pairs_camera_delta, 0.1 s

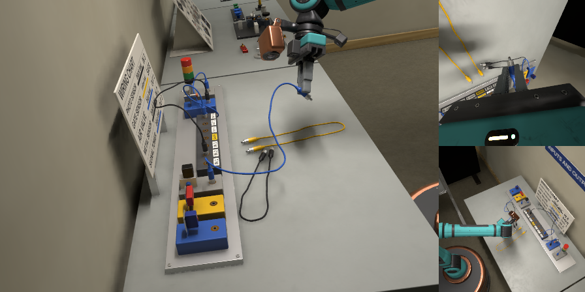R 205 -138 1090, -9 99 -14, 27 -11 -96, 12. Camera 627, -14 -85 -50

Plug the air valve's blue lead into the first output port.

position x=-35 y=-23 z=+28 rotation rx=+0.2 ry=-2.7 rz=+12.5 grip=-12
